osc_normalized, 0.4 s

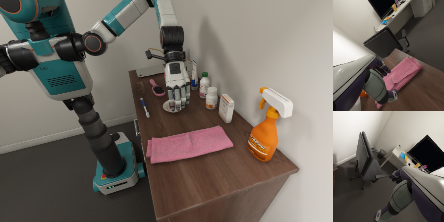R 585 17 334, 0 0 -100, 100 0 0, 93, tips 15 -10 122, 21 103 119, 4 105 123, -13 105 119, -28 102 98. L 418 447 152, 0 -1 -100, -98 21 -1, 50, tips 15 -15 122, 21 -80 123, 4 -80 123, -12 -80 119, -28 -82 106. Camera 865 331 459, -79 15 -60, 26 96 -11

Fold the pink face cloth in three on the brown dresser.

done
